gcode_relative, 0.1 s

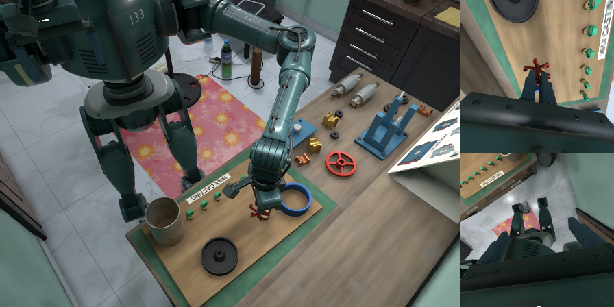R 245 -109 420, 0 0 -100, 0 -100 0, 110. L 545 188 111, 0 0 -100, -97 23 0, 9. Base. Camera 842 -41 808, -54 26 -80, 43 90 1

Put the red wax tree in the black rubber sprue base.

T2 G91 G1 X7.8 Y-22.9 Z0.9 A0.0 B0.0 C-2.2 S6.5
